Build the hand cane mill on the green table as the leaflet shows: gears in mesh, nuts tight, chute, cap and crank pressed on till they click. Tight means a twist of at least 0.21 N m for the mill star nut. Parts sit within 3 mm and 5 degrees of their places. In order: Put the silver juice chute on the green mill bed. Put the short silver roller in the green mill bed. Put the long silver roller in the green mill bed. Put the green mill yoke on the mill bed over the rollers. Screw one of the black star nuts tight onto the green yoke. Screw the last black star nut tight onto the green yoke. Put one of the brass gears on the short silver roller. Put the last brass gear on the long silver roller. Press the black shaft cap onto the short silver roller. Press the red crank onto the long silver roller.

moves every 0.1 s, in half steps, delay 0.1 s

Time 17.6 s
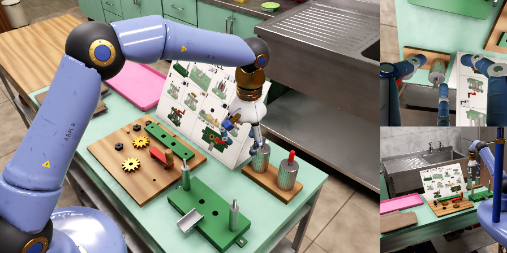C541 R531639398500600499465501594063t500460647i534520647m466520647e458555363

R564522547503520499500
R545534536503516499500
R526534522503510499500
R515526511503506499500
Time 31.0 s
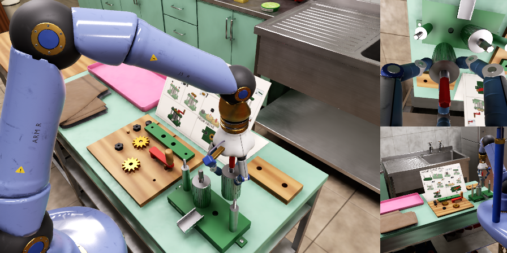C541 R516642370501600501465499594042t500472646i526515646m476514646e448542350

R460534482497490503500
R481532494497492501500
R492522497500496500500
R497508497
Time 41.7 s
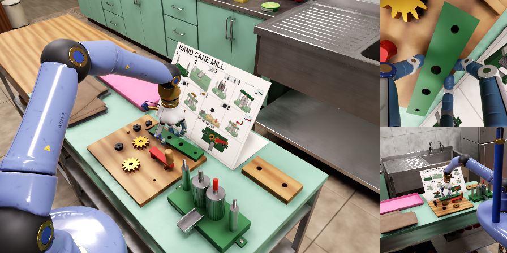C541 R475677446496600506572499569037t500460646i520512646m494514642e431573389

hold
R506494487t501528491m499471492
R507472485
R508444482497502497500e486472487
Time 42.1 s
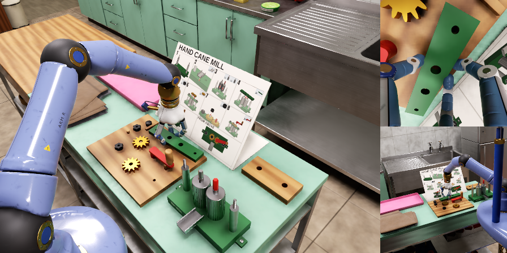C541 R475676445496600505572499569035t500459646i516511645m492513643e431571389

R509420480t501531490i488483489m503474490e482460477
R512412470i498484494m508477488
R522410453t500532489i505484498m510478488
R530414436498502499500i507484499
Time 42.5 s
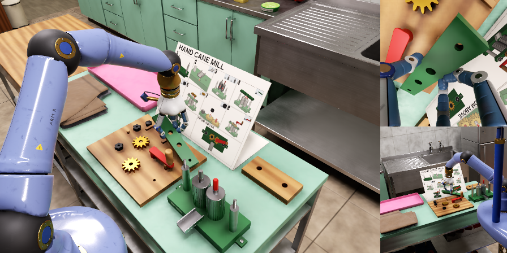C541 R477662440497600505573499568031t500456647i498509637m485508645e429564384

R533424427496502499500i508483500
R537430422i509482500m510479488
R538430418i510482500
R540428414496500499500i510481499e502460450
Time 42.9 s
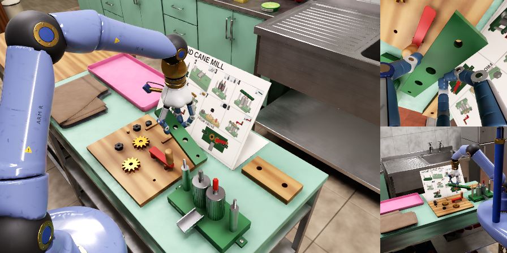C541 R485644423498600504574499568031t500455647i501509639m486507645e430549370

R540436412i510480499m509480489
R542450409496502499500
R545468403i509481499
R546484402496502501500
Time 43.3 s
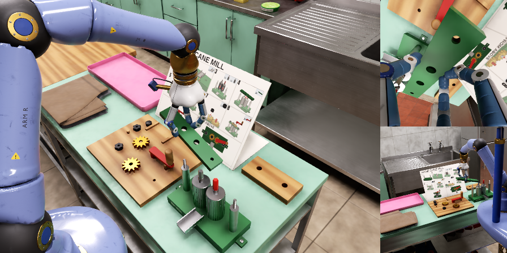C541 R494633404499600504574498567030t500454647i504508640m489507644e431542358

R546502402496502499500
R542514407
R534520419496500499500
R528520436494502498500e513502500
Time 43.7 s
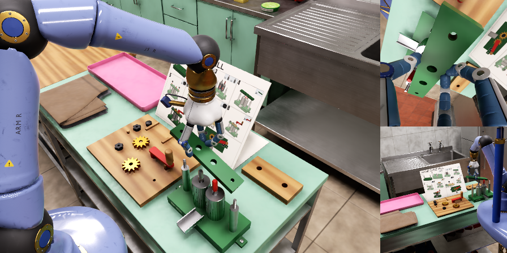C541 R502634386499600503574499567030t500454647i508508642m492508643e434539353

R529518446i493482491m497479494e510506508
R527514458t500532491i470488480m507487491
R518508472
R506502489i474487482
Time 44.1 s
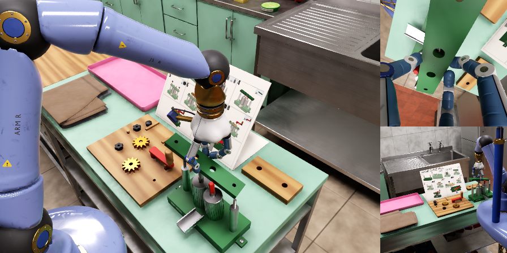C541 R507637375500600501575499566031t500457646i514509644m502511638e437540352

Ri481483485m506483491
Ri482481485m507482490
hold
hold
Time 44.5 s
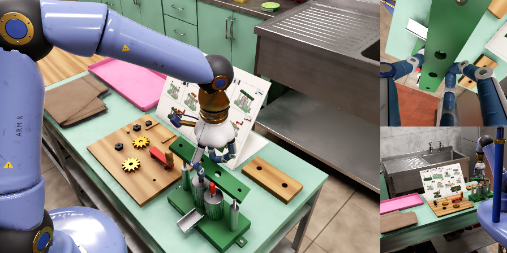C541 R507638375500600501575499567031t500458647i513510644m502512638e437540352

R503498505t500529490i483481485m506482490
R506496508
R509496510i484480486
R511498510
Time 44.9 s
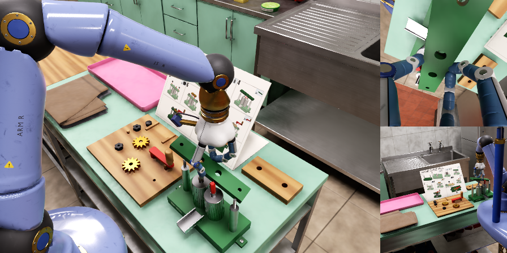C541 R508637376500600501575499566031t500458646i513510644m502512638e438541354

R511498510
R511498510498500499500i485479486
R508494509496500494500
R506488508492500491500i486479487m507483490
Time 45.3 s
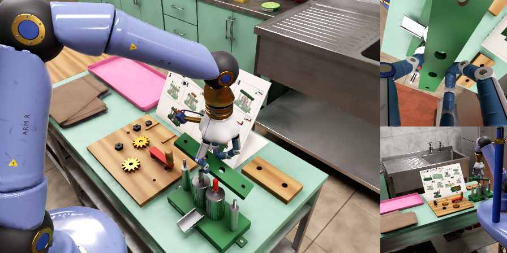C541 R510638378500600500575500566031t500458646i513510644m502512638e439542356

R501486504489500488500
R497486503488500485500
R492488499485506482500i487478487
R489492494484512480500
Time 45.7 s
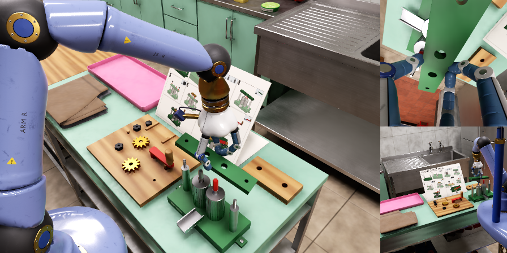C541 R511635379511599492575498566031t500458646i513510644m502511638e433542358

R487496489485516482500t499530490i488478488
R484498484486518487500
R484498484489518490500
R486500485492518493500t499530490i489478488m506484490
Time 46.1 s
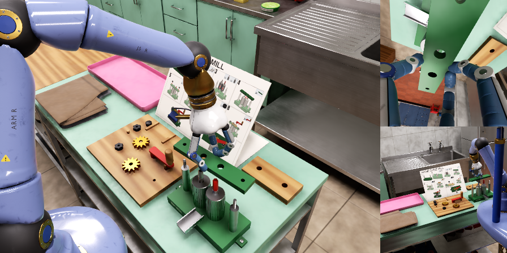C541 R509634376520596480581495558031t500457646i514509644m503511637e427542360

R487502487496512499500
R492502491497508501500t499530490i490477488
R495500496
hold
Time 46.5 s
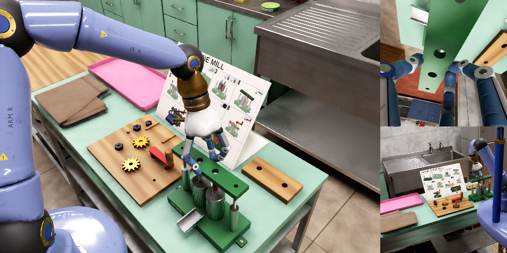C541 R506635373521595475586495550031t500457646i514509644m503511637e425543361

Rt499531490i490477489m505485491
Rt499530489i485474485m499497501
R500498500t499529489m496501505
R501498498501504496500t499527490i483473483
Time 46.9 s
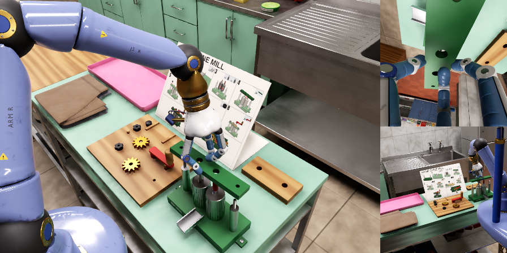C541 R506635373520594475586495550029t500462646i519512647m506497631e425543361

R499498496505508491500t499526491m499501501
R498498493506508489500
R498500493503508491500t499527490m501500499
R499504496502504494500
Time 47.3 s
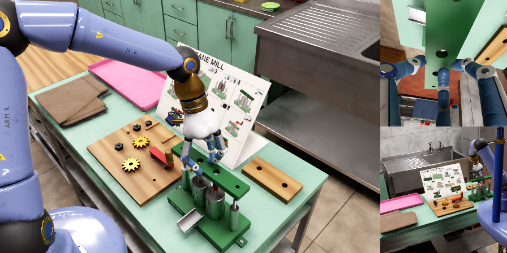C541 R506635373524594476588489546028t500462646i519512647m504498633e423542360

R500506500
R500506500
R500506500t499527490i482472482
R498506499
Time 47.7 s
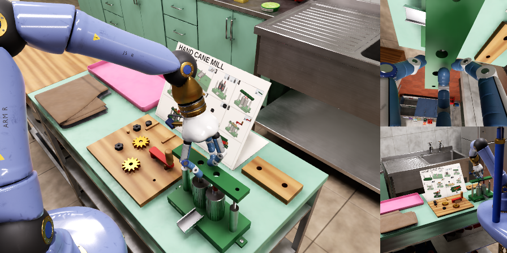C541 R506637372526594477589486544028t500462646i519512647m505498633e422542360

R498506499t499526491
R500506500
R501508498
R500508500e499506510
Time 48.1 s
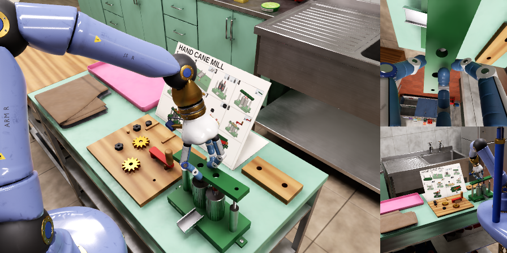C541 R506639372526594476589486544028t500462646i519512646m505498633e422542361

R500498500e500500500
Re503496492
hold
hold
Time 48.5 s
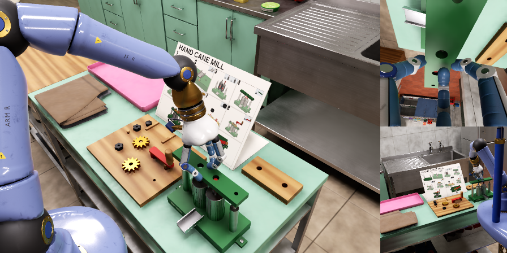C541 R506639372526594476589486544028t500462646i519511646m505498633e422543361

hold
hold
hold
R500496500503502497500
R498496499504506493500
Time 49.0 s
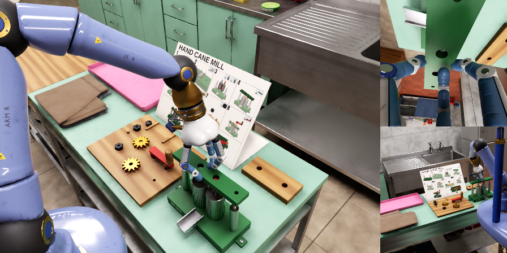C541 R506639372526594476589486544028t500462646i519511646m505498633e422543361

R499500497
R498504499
R500506500500500500500
R500506500
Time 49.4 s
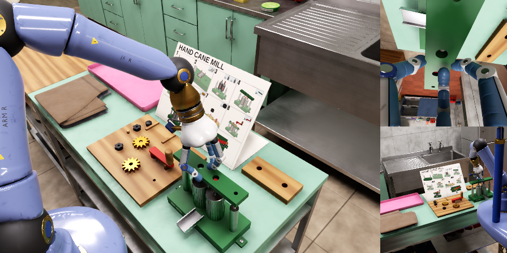C541 R506640372529593477589483542028t500462646i519511646m505498633e421542361

R500508500
R500508500
R498508499
R498508499t499525492i482472482
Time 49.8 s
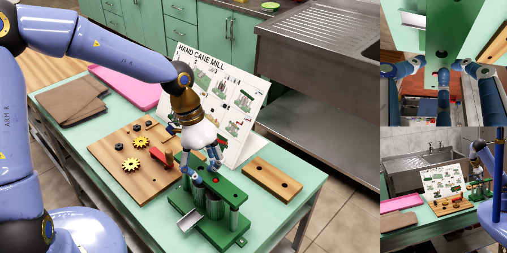C541 R506642372529593477589482542028t500462646i519511646m505498633e422543362

R500508500
R500508500
R498508499t499527491
R498508499
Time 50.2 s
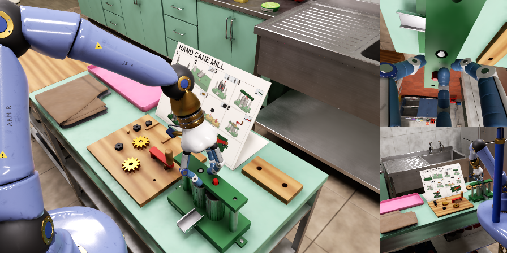C541 R506644372529593478589482542028t500461646i519511646m505498633e422544363

R500510500
R500510500
R500508500
R500508500t499526491i482472481
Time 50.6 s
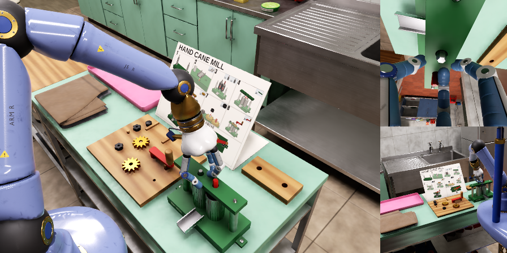C541 R506647372529593477589483542028t500461646i519511646m505498633e423545365

R500508500
R500506500
R500504500
R500504500
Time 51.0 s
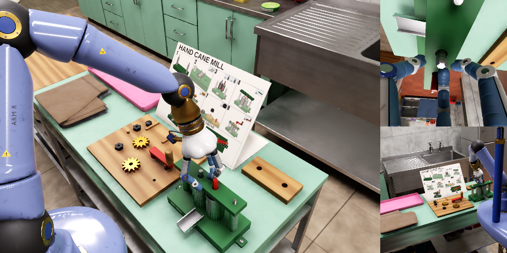C541 R506649372529593477589482542028t500461646i518511646m505498633e423545366

R500504500
R500504500
R500504500
R500498500
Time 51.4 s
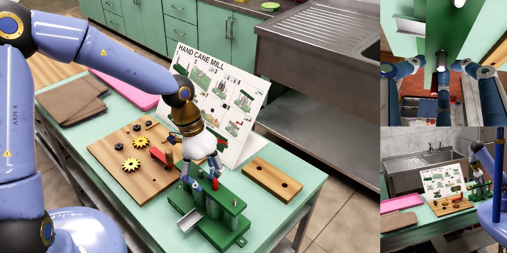C541 R506650372529593477589483542028t500461646i518512646m505498633e424546366

hold
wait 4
R500496500t499521494i484477486
R501498498t500508498i493492496
Rt500499500i501500500
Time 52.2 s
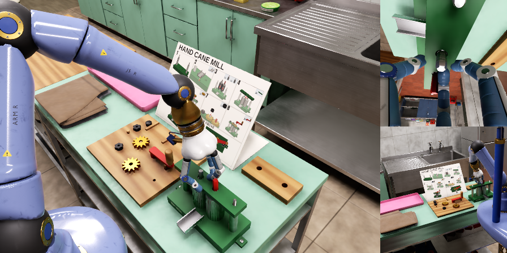C541 R506650372529593478589483542028t500461646i518512646m505498633e424546366

Rt500499500i501500500m499501500
R500498500t500498500i502500500m498501501
Rt500498500m497502501
Rt500495500i505502500m492504503
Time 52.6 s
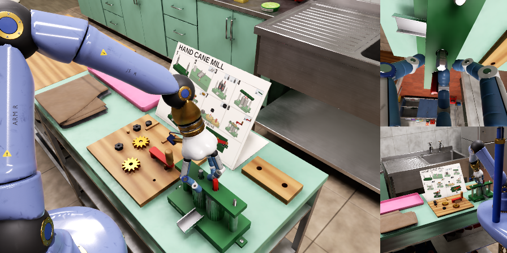C541 R506650372529593478589483542031t500459646i520514646m504498633e424545366

Rt500490501i517508500m476513510
Rt500485501i522511500m460523512
Rt500483500i521511500m450528508
Rt500486500i515508500m467519504
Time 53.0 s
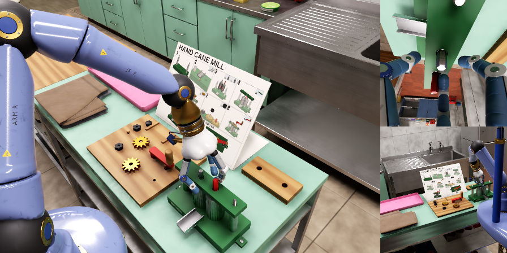C541 R506649372529593478589483542058t500448647i534520647m483510642e424545366

Rt500494500m485509501
Rt500499500m498501500
R499492502t500503500
R496470505503498503500t500504500
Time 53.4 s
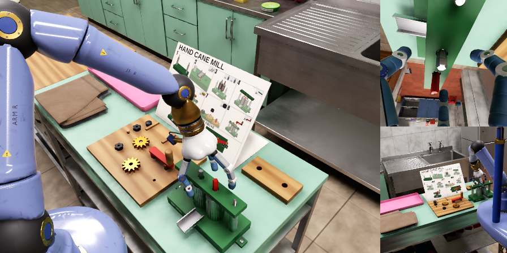C541 R506649372529593478589483542101t500437647i548528647m452528647e423545365

R488454517502490507500t500508500i497498500m503498500
R469454542498478512500t500513500i492495500m508496500
R452464568495468513500t500513500i490494500m511494500
R441476581495460515500t500509500i490494500m511494500
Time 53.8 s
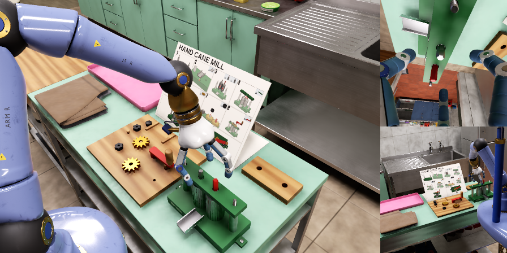C541 R501641378525595481585488552086t500448647i543525647m457525646e421541359

R438488584495456515500t500506500i490494500m510494500
R436496588495456515500t500509500i489494500m510494500
R436502590497456516500t500512500i489494500m510494500e490512522
R436510588497456514500t500512500i495497500m504497500
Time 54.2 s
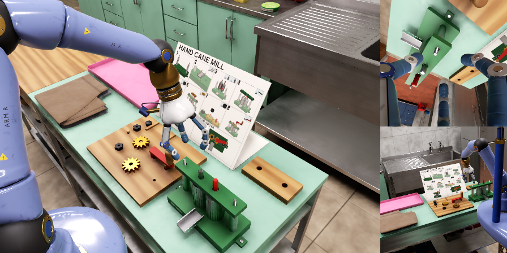C541 R488638397521597484565498576059t500459647i531518647m469518647e419542361

R436520588497454514500t500506500i496498500m504497500
R437528586497454514500t500506500
R439532585499456515500t500504499i494497499m505497499
R440536583500456513500t500502500i499499500m501500500
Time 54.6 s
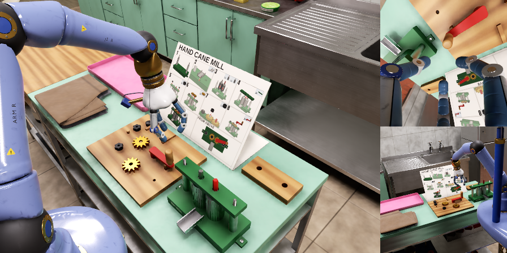C541 R474643416516598488535506593044t500469647i526515647m474514647e418547368

R441540581500456513500t500501500
R439542581502454511500
R438542583502454511500e497540541
R438542583502454511500e495546545
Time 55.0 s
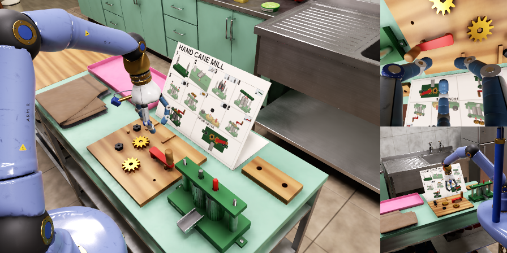C541 R462650432511599491506508599042t500471647i525514647m475514646e418553375

R440542583503456510500
R443540580505456510500
R445536574505458510500
R455532563506466508500
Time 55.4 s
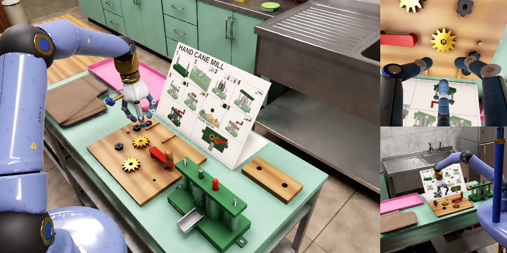C541 R447660452506600495468506595042t500471647i525514647m475515646e418566386

R466526550506472508500
R478518535506480508500
R488510523506488506500
R494506511
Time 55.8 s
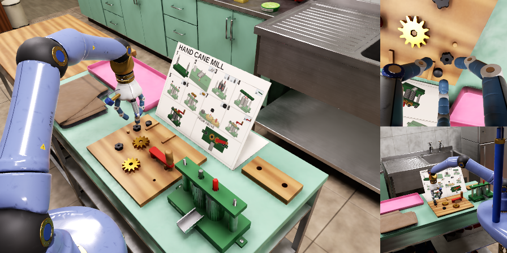C541 R440665462501600499451502587042t500471647i525514647m475515646e420572390

hold
R500500500502500501500
hold
hold
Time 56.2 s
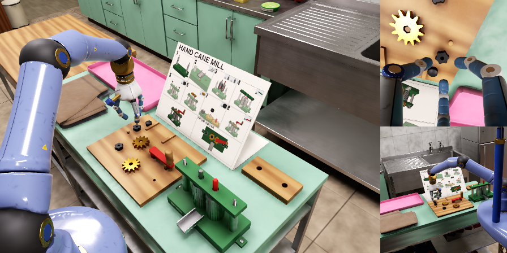C541 R440665463500600500450500587042t500471647i525514647m475515646e420572390

R503520499500490500500
R505542497500480500500
R504548499500482500500
R503544499t500503500i497499500m502499500
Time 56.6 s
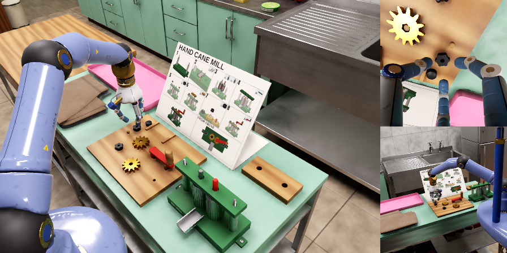C541 R441671463500600500443500582042t500471647i525514647m475515646e422575392

R500532500t500505500i495498500m504498500
R500522500500498500500t500505500
R500510500t500505500i496497500m504498500
R500504500t500505500i496497500m504497500
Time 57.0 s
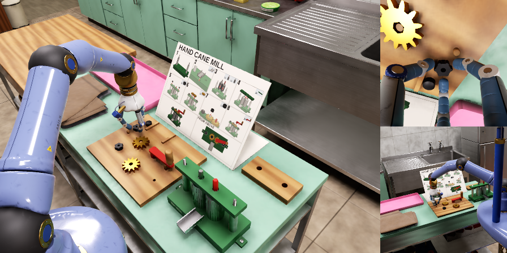C541 R441677463500600500441500580034t500476647i521513647m478513646e422577393

Rt500505500i496497500m504497500
Rt500505500i495497500m504497500
Rt500505500i495497500m504498500
Rt500502499i498499499m501500499
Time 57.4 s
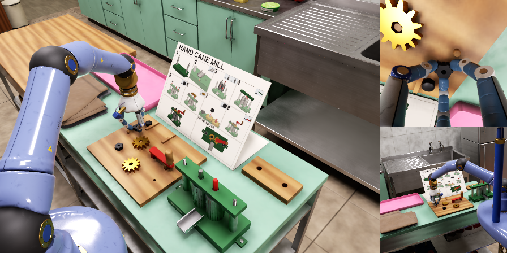C541 R441678463500600500440500580024t500481647i517510647m482510647e422577393

Rt500510495i487492493m512493494
Rt500520489i476486484m524486485
R501496498t500525485i469481476m530482478
R503474497i470482477m529483479
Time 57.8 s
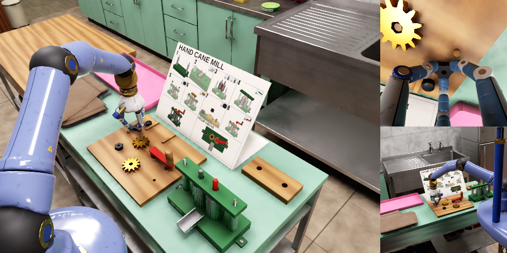C541 R441678463500600500440500580020t500483646i515509646m484509646e422577393

R506452494500498500500t500519490i477486485m522487486
R519438475500492500500t500517492i479487487m520488488e501452473
R531438451500484500500e505438461
R541442434500478500500t500518490i478486485m522487486
